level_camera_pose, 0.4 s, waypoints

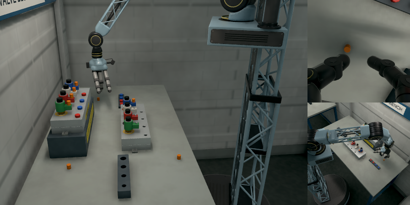R -314 587 1609, 2 100 -3, 37 -4 -93, 29, tips 0 -27 176, 30 125 157, 0 25 178, -30 124 157. Base. Camera 684, 0 39 92, 100 -1 0
R422647652502600497537496407029t500500500i500500500m500500500r500500500 B500500500

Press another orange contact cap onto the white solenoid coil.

R416658658501600498536498407028r500500501
